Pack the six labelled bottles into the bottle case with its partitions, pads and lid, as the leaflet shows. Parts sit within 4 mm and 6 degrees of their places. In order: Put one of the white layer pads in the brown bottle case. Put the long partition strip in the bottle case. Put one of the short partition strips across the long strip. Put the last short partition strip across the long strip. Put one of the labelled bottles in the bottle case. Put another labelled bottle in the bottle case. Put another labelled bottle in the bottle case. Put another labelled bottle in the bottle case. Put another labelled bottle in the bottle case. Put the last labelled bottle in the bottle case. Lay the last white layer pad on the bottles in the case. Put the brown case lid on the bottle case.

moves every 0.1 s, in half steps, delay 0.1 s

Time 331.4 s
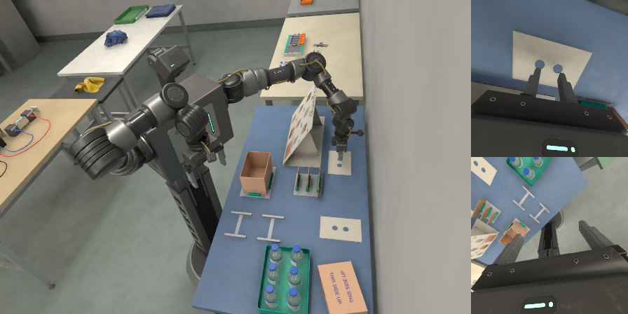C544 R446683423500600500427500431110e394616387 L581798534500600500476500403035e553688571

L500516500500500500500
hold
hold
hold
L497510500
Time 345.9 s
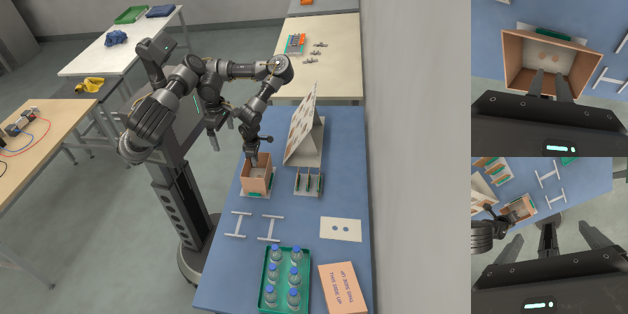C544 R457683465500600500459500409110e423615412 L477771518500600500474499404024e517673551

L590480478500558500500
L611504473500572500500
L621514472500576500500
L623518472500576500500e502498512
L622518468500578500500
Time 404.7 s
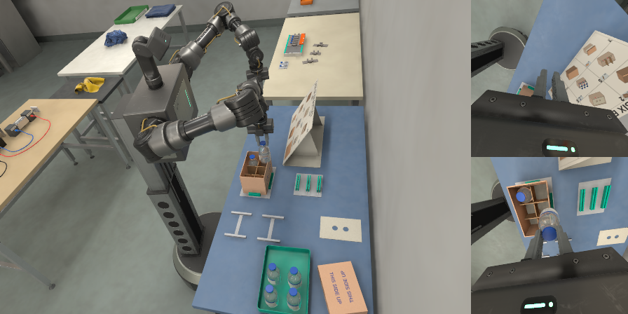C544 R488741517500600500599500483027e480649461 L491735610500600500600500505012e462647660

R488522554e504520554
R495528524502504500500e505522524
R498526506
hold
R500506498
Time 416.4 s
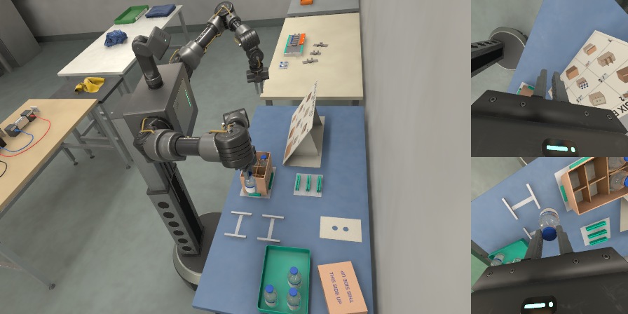C544 R469747482500600499540500591027e473654427 L491735610500600500600500505012e462646660

R479474619502476500500e533472623
R479480613500478500500e525476619
R484494587500484500500e518492595
R490510558500490500500e513508563
R497520526502494500500e511518530
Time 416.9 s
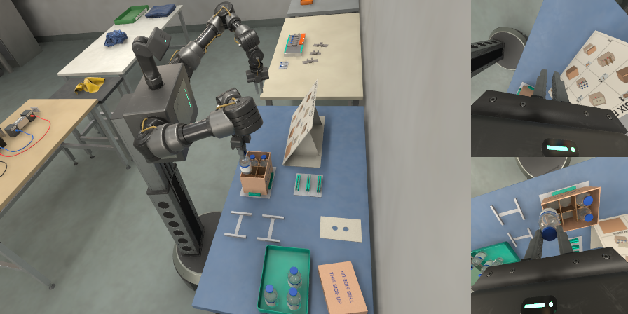C544 R465744506500600499526501597027e480650452 L491735611500600500600500505012e462647660

R498524508e507520512
R500516498e504512502
hold
hold
hold
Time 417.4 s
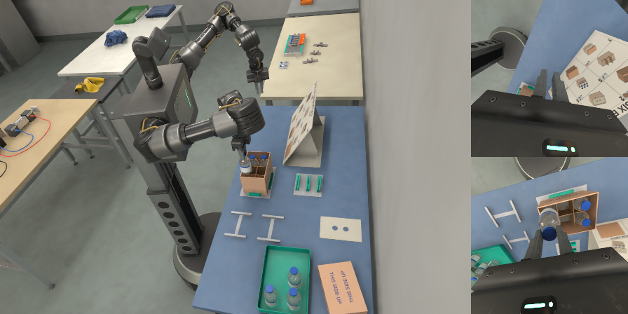C544 R465747506500600500525500597027e481653454 L491735610500600500600500505012e462647660

hold
R506504502498500504500
R510510504496500508500
R512518506496500508500
R508524504498500506500
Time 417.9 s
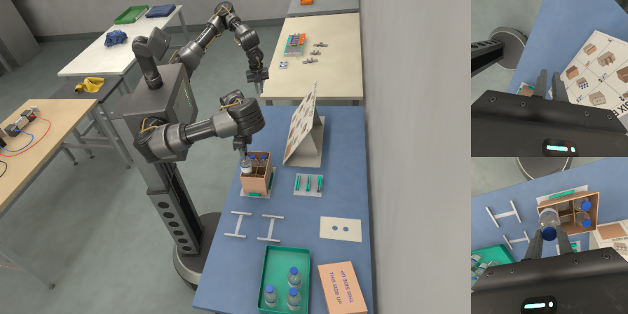C544 R466749507497600498524502597027e481654454 L491735610500600500600500505012e462647660

R500534500
R492544494
R490548492
R492546494
R496540498
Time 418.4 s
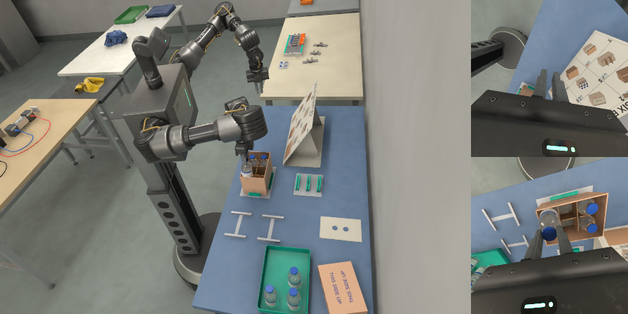C544 R466758507496600498524503597027e483662455 L491735610500600500600500505012e462647660

R496536498500500498500
R496534498502498494500
R496530498504498490500
R496518498504500492500
hold
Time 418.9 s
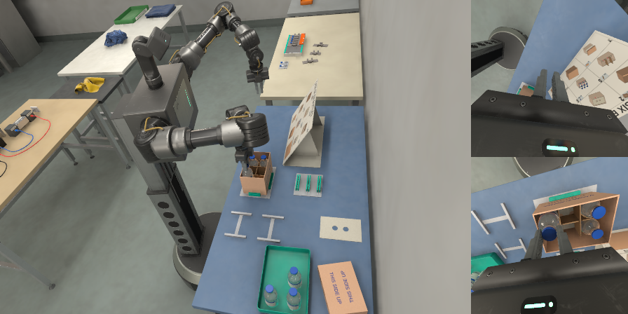C544 R465766506500600500524500597027e484670456 L491735610500600500600500505012e462647660

R500500500
hold
hold
R498520500
R498540500
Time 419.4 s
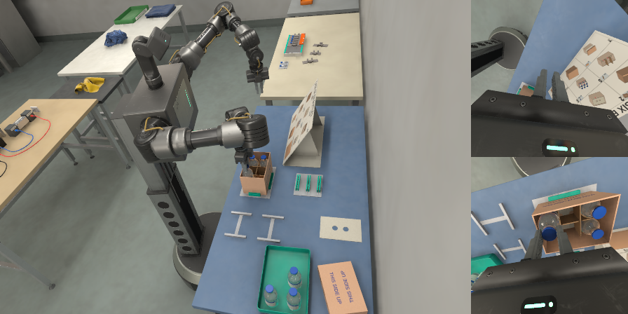C544 R465768506501600501524499597027e484672455 L491735610500600500600500505012e462647660

R498552500
R502548500e502536504
R500540500
R500528500
R498514500
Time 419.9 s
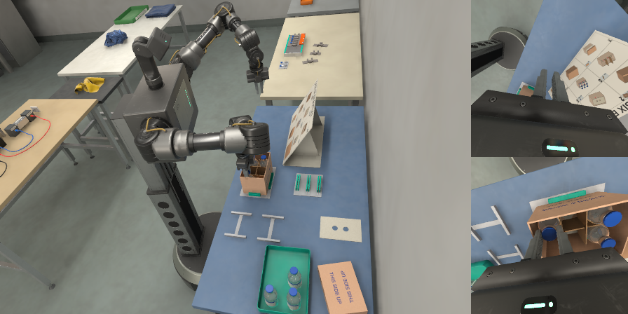C544 R465778506501600501524499597027e484680456 L491735610500600500600500505012e461647660

R500506500500500500515
R500502500500500500506
hold
hold
hold
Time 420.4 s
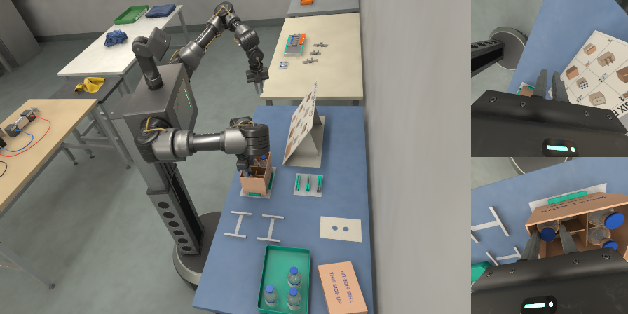C544 R466779507501600500524499597033e484681456 L491735610500600500600500505012e461647660

hold
hold
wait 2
R500476500
R500450498500500502511
R505432486500498502500
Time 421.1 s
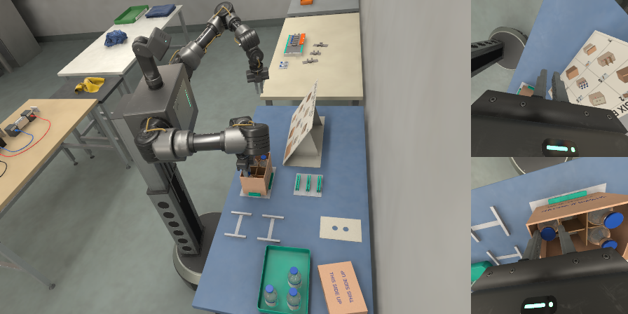C544 R466775506500600501524499597033e484678456 L491735610500600500600500505012e461647660

R507434468498496502500
R519452439498490500500
R530470411500484500500
R535488389500478500500e469480381
R537498383500478500500e461486378
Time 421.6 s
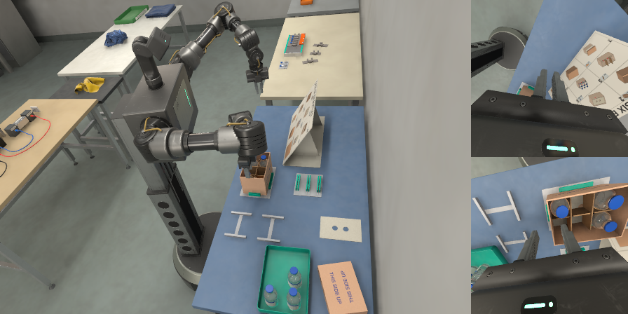C544 R470765491500600500515500599044e480668438 L491735611500600500600500505012e461647660

R535500381500478500500e453490382
R537500383500480500500
R537498385500480500500
R537500383498480500500
R537500383498478500500
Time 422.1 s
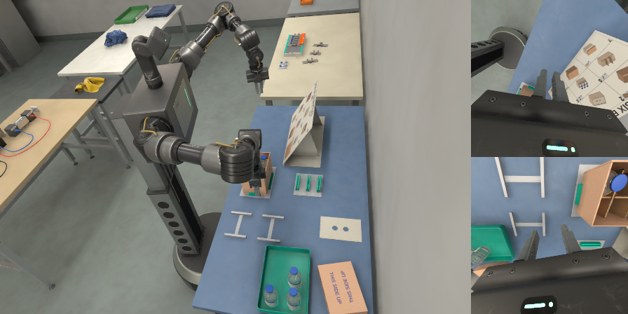C544 R479765464500600500498500600044e467667412 L491735610500600500600500505012e462647660

R537498383500478500500
R537498383500478500500e439492431
R537498381500480500500e440492439
R537498383500480498500e446494450
R537498383500478498500
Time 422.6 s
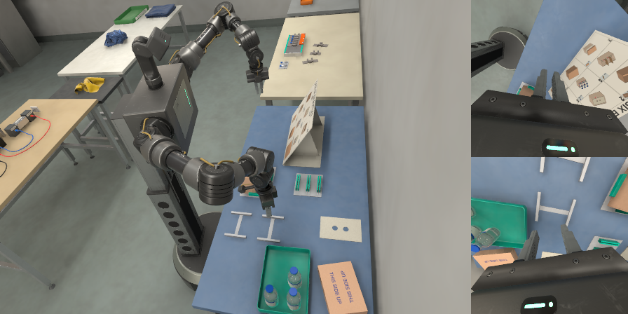C544 R487765436499600501481499598044e453666395 L491735610500600500600500505012e461647660

R537498381498478500500
R537500381498478500500
R535500381498480500500e473514477
R535500381500478498500
R535500383500478500500
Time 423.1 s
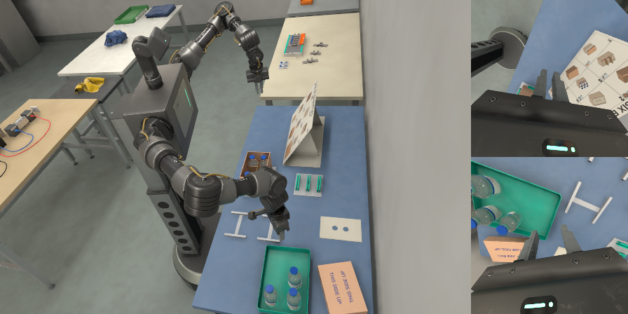C544 R495765411499600500466500594044e446667390 L491735610500600500600500505012e462647660

R537500385498478500500
R537502391498480500500e510518504
R532504403498482498500
R521520431500488500500
R512532462498492500500
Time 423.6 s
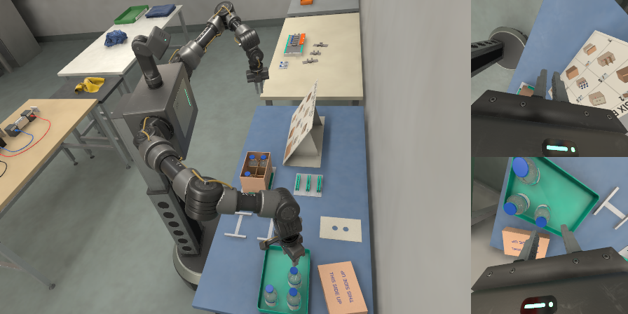C544 R503766384500600500450499587044e447671390 L491735610500600500600500505012e462646660

R505538486
R502530498
hold
R500506502
hold
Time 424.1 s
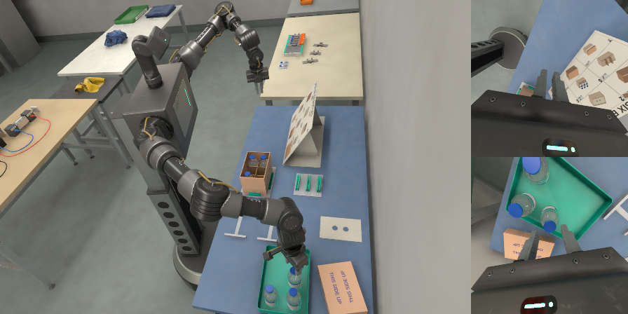C544 R503772382499600500449500586044e449675391 L491735610500600500600500505012e462646660

hold
R500514500
R502528502
R502540502
R502538502
R500530500
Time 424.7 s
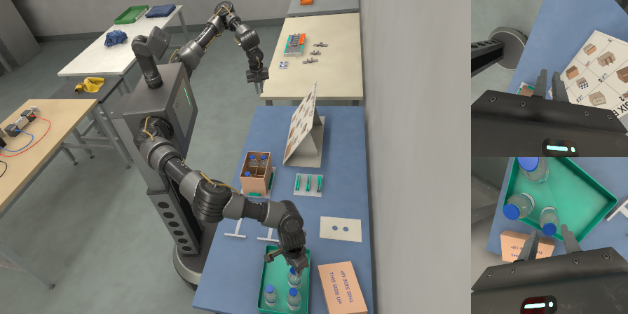C544 R504778383499600500449500586044e450679392 L491735610500600500600500505012e462646660

R500520500
R498510500
hold
R500500500
hold
R500500500502500498460
